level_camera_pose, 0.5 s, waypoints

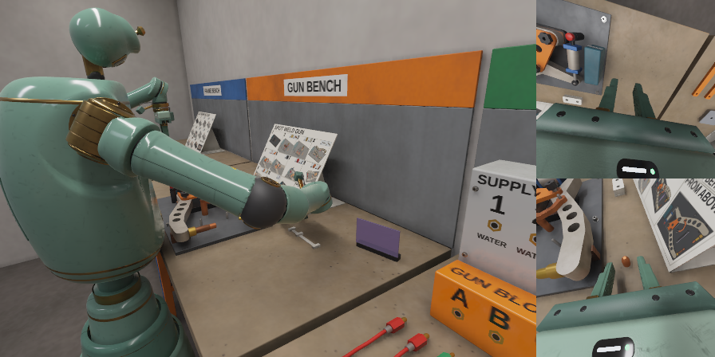R 27 406 896, -41 53 75, 88 0 48, 40. L -448 198 1250, 0 100 0, -48 0 87, 28. Base. Camera 1287, -2 30 95, 100 6 0
R507602474459553575588500548040 L388549563500600500452500587028 B500500500

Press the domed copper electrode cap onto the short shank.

R504605479459553575588500548040 B500499500
